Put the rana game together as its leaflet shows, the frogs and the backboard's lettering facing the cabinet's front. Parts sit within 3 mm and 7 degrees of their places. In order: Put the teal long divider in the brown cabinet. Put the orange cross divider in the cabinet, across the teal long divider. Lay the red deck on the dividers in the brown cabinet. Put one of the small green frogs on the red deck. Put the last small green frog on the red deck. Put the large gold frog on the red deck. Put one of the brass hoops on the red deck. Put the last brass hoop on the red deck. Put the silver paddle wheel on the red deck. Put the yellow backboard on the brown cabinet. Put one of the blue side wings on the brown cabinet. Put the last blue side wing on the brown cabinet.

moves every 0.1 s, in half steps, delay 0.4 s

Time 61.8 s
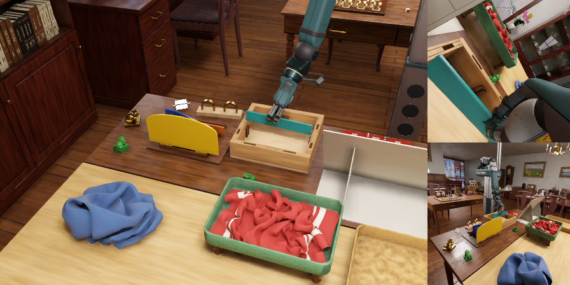C538 R542714554466594505456489411000t514538624i522553625m504555625e599589607

R497506499508500493500
R497504499504500494500
hold
hold
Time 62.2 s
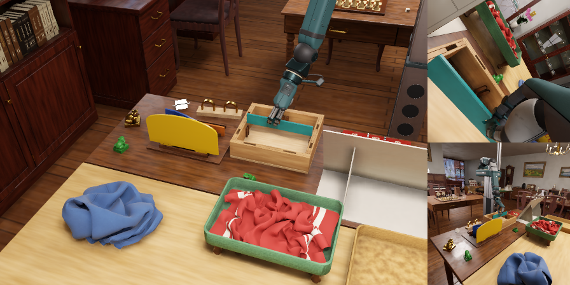C538 R542715553470595508456493411001t514538624i522552625m504555625e600590607

R501498502500500500500
hold
R500500500
R499502498503500497500
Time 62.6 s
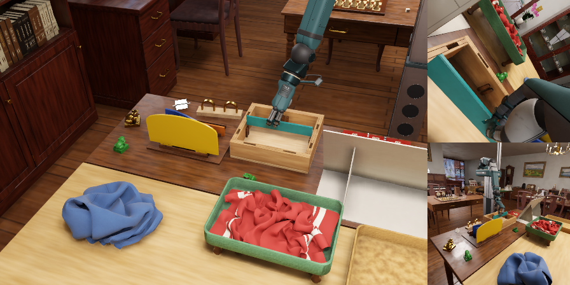C538 R542717553473596511455498411001t515538624i522553625m504555625e600591607

R498502496505498496500
R498500496
hold
hold
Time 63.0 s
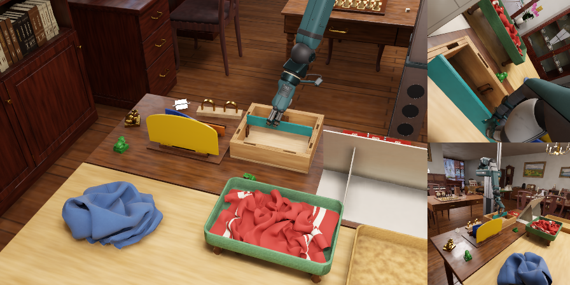C538 R542716553473596511455498411001t515538624i522553625m504555625e600591607

hold
R500500500
R499504498
R497508499
R498510501t505520492
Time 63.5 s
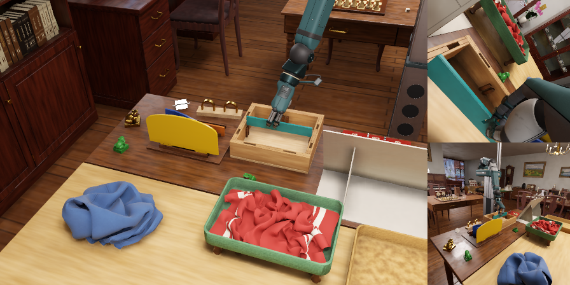C538 R542717553475596513456501410001t515538624i522553625m504555625e600592607

R501510502
R500508500
R500508500
R502506504
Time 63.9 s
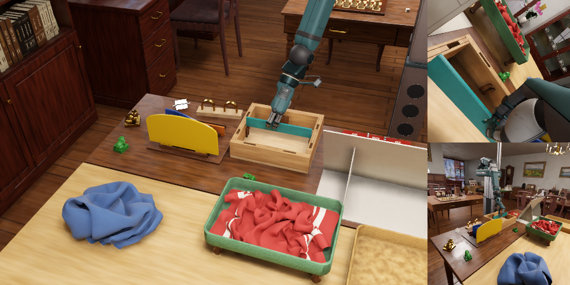C538 R541718553475596513456501410001t515538624i522553625m504555625e600593607

R502506504498500501500
R502506504
R502506504
R499506503
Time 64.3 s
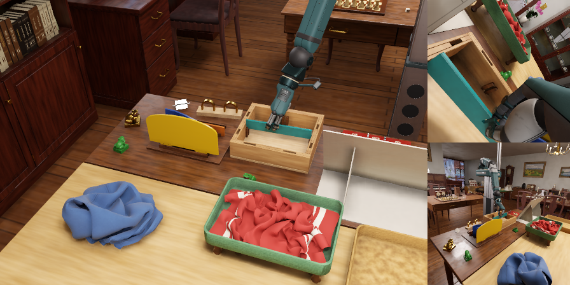C538 R541720553475596513456501410001t515538624i522553625m504555625e600595608

R499504503500500500500
hold
hold
hold
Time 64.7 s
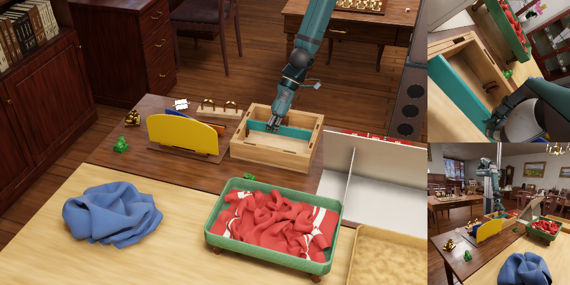C538 R542721553475596513456500410001t516538624i522553625m504555624e600596608

hold
R500500500
R500504500
R501506502
R501508502
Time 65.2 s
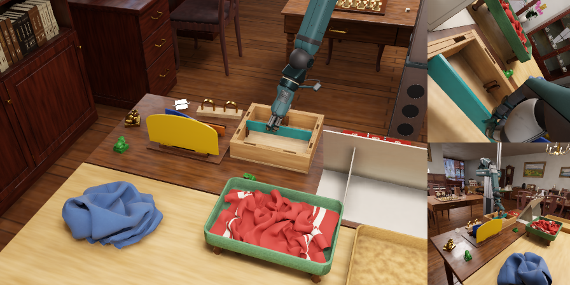C538 R541721553475596513456500410001t516538624i522553625m504555624e600597608

R500510500
R500512500
R502512499
R502510499
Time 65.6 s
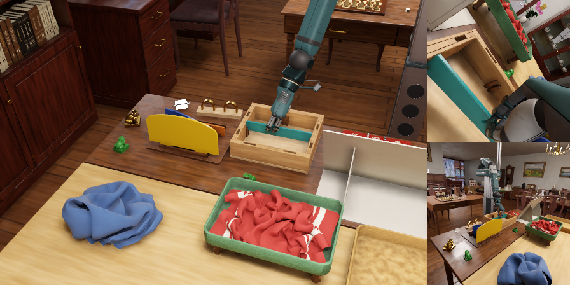C538 R541722553474596513456500410001t516538624i522553625m504555624e601598608

R500510500
R499510503
R499510503
R501510502
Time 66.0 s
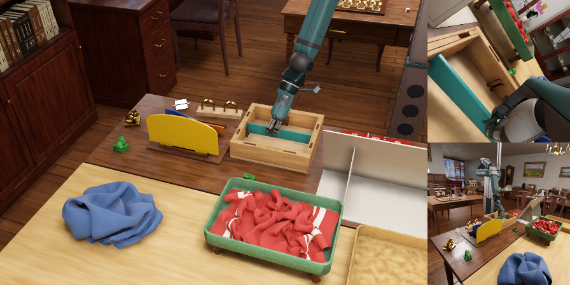C538 R542725553475596513456500410001t516538624i522552625m504555624e601600609

R500510500
R500510500
hold
hold
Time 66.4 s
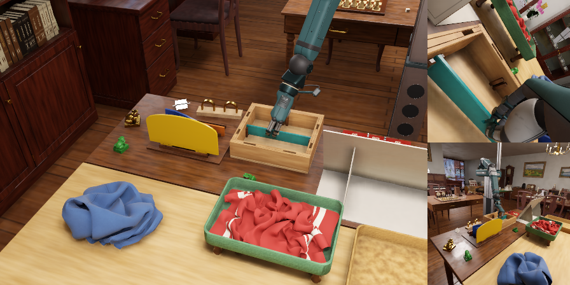C538 R542727553475596513456500410001t516538624i522553625m504555624e601603609

Rt503515494i498490496m501496498
Rt501505499i499497499m500498500
Rt500499500i500501500m500501500
Rt500497500i501503500m499503500
Rt500496500i501505500m500505500
Rt500492500i500512500m500509501
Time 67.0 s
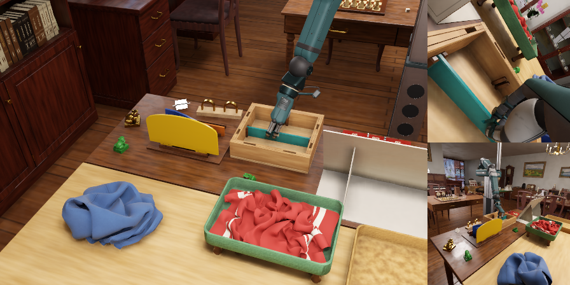C538 R542728553475596513456500410001t516538624i522553625m504555624e602605609

Rt500494500i499509500m500507501
Rm500504500
hold
hold
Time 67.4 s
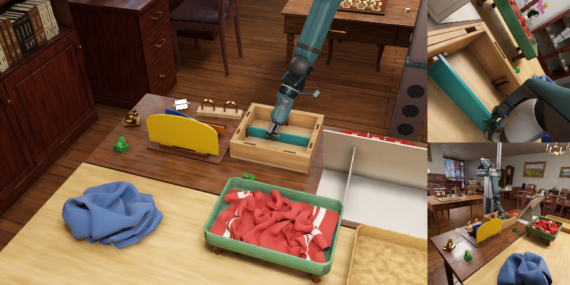C538 R542728553475596513456500410007t515534624i523556625m504558625e602605610

hold
R500498500
R500496500
R501494502
R501488502
R501474502
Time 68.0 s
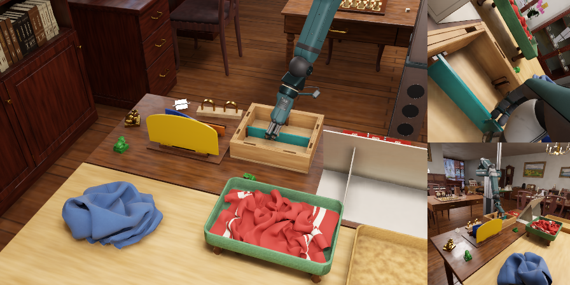C538 R542728553475596513456500410021t515529624i522565625m504564625e602605610

R500460500
R500444500
R503434501
R503438501
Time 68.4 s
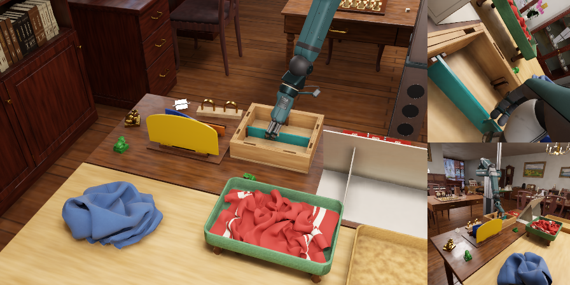C538 R542727553474596513456500410021t515529624i522565625m504564625e602603609

R501452502
R500474500
hold
hold
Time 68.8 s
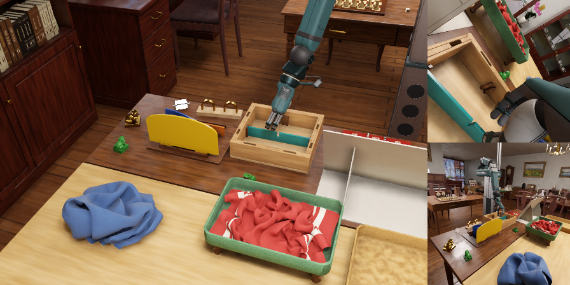C538 R542716553474596512456500410021t515529624i522565625m504565625e600591607

hold
R489500520498502505500t500501500
R475502540495506509500
R463506563491508515500
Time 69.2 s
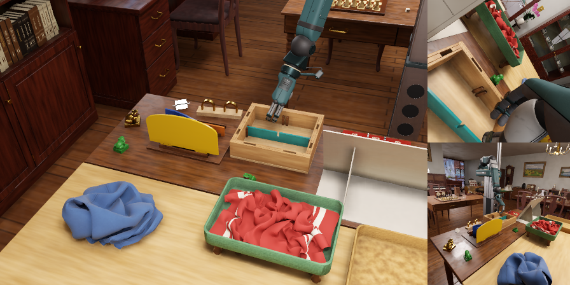C538 R542710553475596513456500410021t515529624i522565625m504565625e599584607

R454508579490510519500
R449508592490512523500
R445506600489514526500
R445508604489516526500
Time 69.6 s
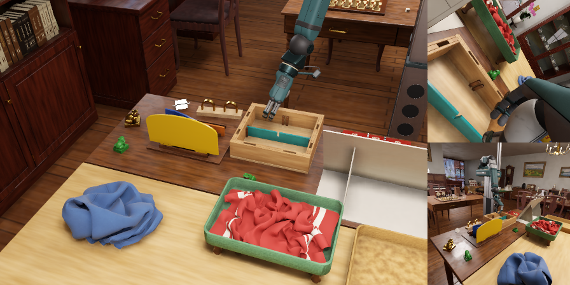C538 R539710558471595511454496412020t515529624i522565625m504565625e598584608

R447510603491516525500
R450514596493514525500
R455514587495514524500
R462512567497510519500
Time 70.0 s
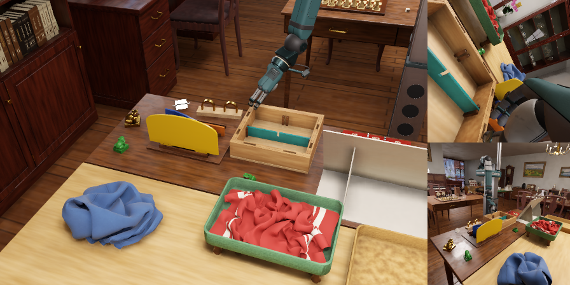C538 R528712577456590507448481417020t515529624i522565625m504565625e592586617

R471508546499508513500
R485506526
hold
hold
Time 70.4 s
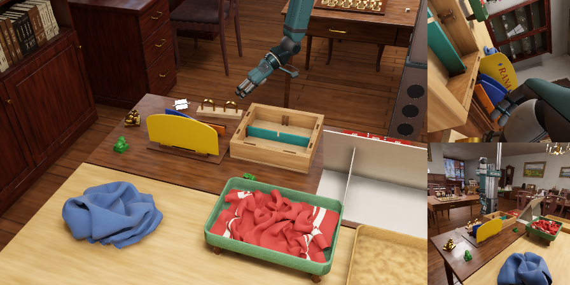C538 R518714595443582508444468424020t515529624i522565625m504565625e586593627

hold
B503500503
B513500511
B528501522
B542501533
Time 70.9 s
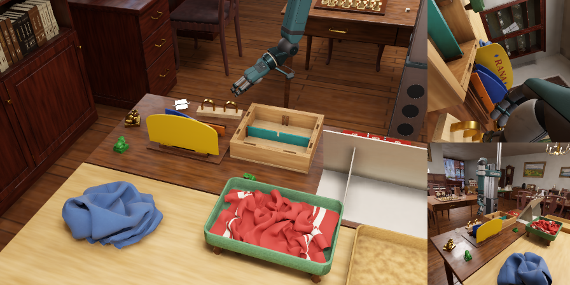C538 R515715600440579509443466425020t515529624i522565625m504565625e585597630

R496502500 B553502541
B560502547
R501500497 B563503550
R500502500500500500500 B561503549
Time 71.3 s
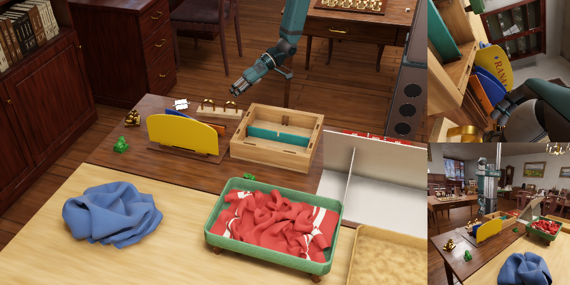C538 R513714597439579507446466423020t515529624i522565625m504565625e582597630

B556502544
R502498499 B547502535
B534501527
B519501515
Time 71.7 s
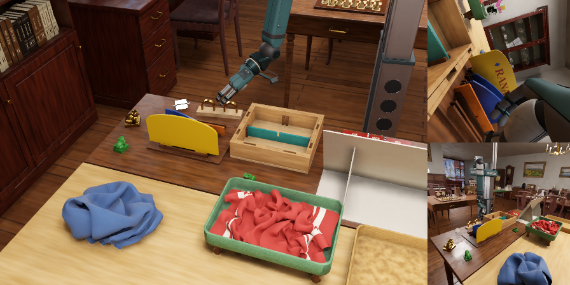C538 R499715584439579500456466417020t515529624i522565625m504565625e564597626

R503498503
hold
hold
hold
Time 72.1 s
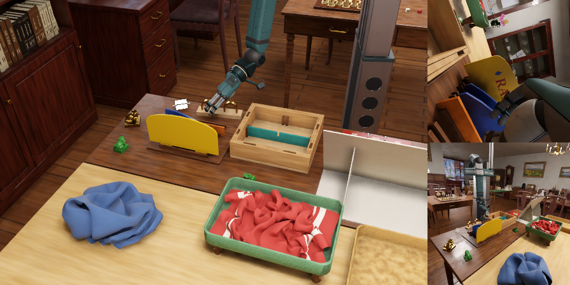C538 R490715572440579493465466413020t515529624i522565625m504565625e550597620

hold
R500522500
R498542501503500501500
R484552498
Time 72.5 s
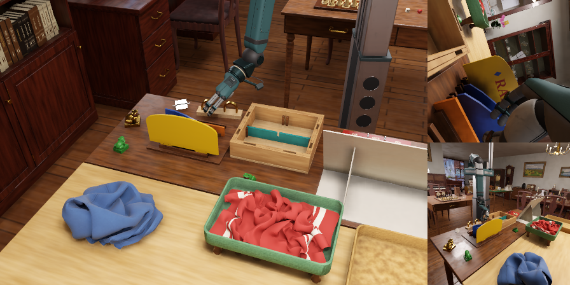C538 R489715572439579493466466413020t515529624i522565625m504565625e548597620

R468546496501502502500
R464544495500504500500
R469538498
R482522499498502501500
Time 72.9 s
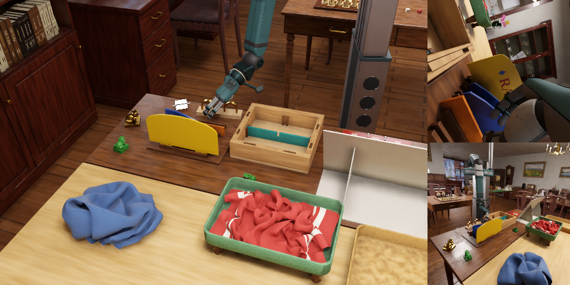C538 R489719572439579493466466412020t515529624i522565625m504565625e549601621

hold
hold
hold
R500500500t500505500i500495500m500496500
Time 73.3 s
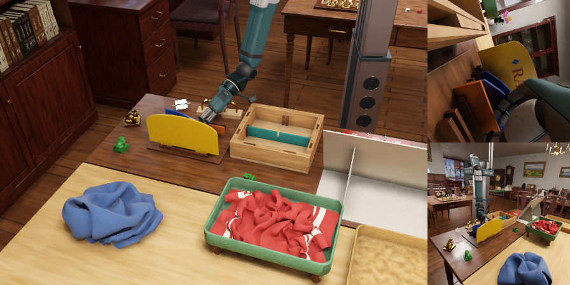C538 R482728571439579495465467413020t515529624i522565625m504565625e552615625

hold
Ri500495500m500496500
Rt500504500i500495500m500496500
Rt500504500i500495500m500496500
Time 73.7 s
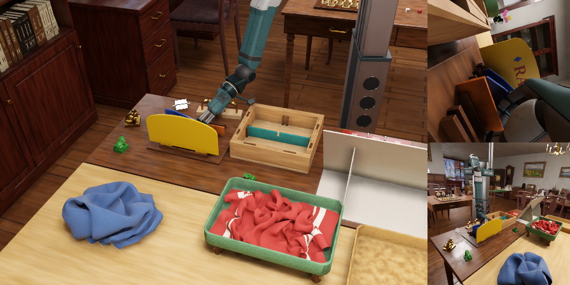C538 R482729571439579494464466413020t515529624i522565625m504565625e552617626

R500500500t500504500i500495500m500495500
Rt500501500i499494500m500495500
Rt500501500i499498500m501500500
Rt501509497i499495498m501498499
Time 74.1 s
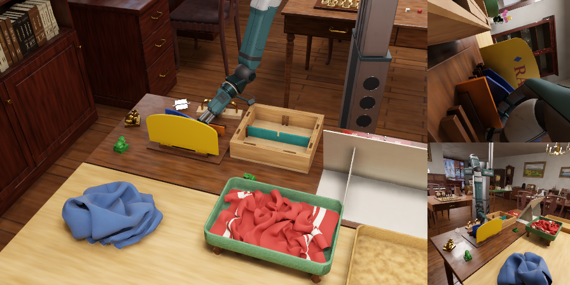C538 R482729571439579494464466413009t516535624i522559625m504560625e552617626

Rt502518493i499491495m501496497
Rt502522491i499488494m500493496
Rt502520492
R499498498500500500500t502520492i500487495
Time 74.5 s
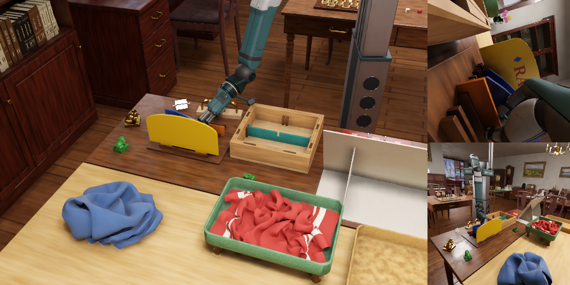C538 R482729571439579494464466413005t515536625i521554626m504557626e552617626

hold
hold
R499484498
R499468498
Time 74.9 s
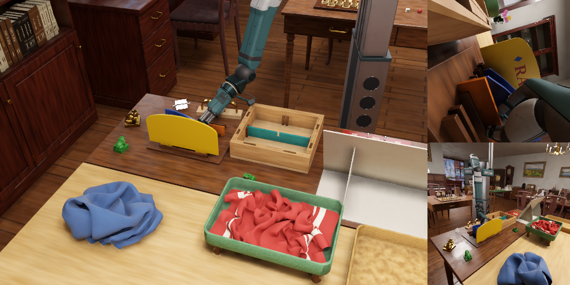C538 R482729571439579494464466413002t515538624i520554625m504557625e552617626

R499458498
R500460500
R501466502
R501470502
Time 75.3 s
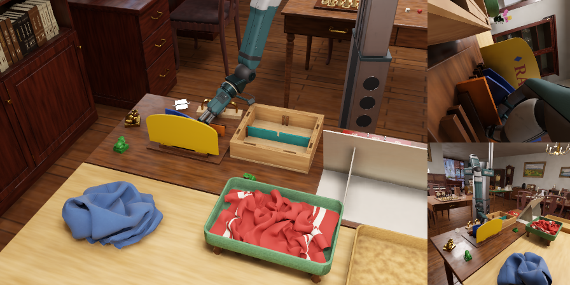C538 R481729571439579495464466413001t516538624i523553625m504556625e552616626

R501482502
R501492502
hold
hold
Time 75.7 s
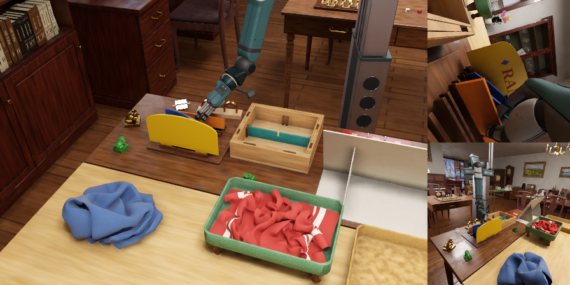C538 R481720570439579494464466413001t515538624i523553625m504556625e549606623

hold
R500500500
R509494501502498499500t503520492
R529480503504496498500
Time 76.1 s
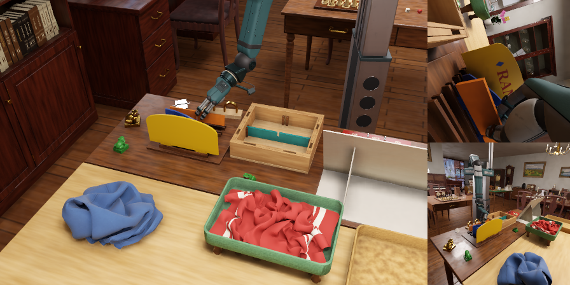C538 R482718571439579494464466413001t515538624i523553625m504556625e548603623

R555466508506494498500
R579458513507490497500
R598464519509488496500
R610476522511486495500
R617490522513484495500
R619500517513482495500
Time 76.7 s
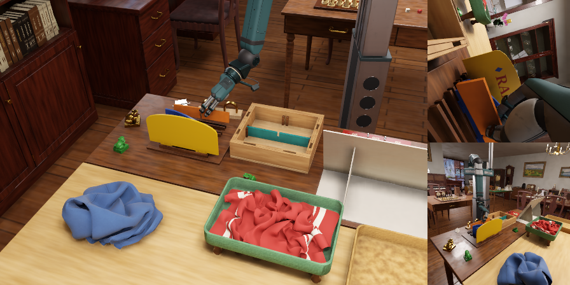C538 R487714571440580495466468411001t516538624i523553625m504556625e548596620

R620502518514480497500
R621498522514478497500
R624492523514476497500
R625492525514476497500
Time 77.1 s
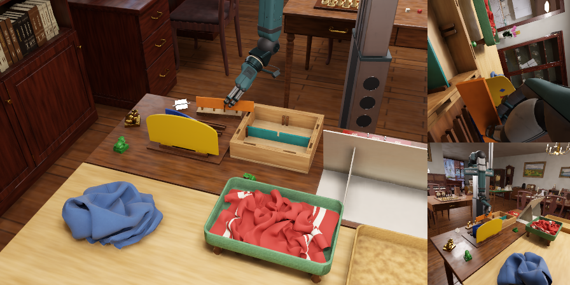C538 R509709575443582495474476406001t516538624i523553625m504556625e552583614

R625492525514474497500
R626496522514472497500
R627498520514468498500
R626498522514466498500
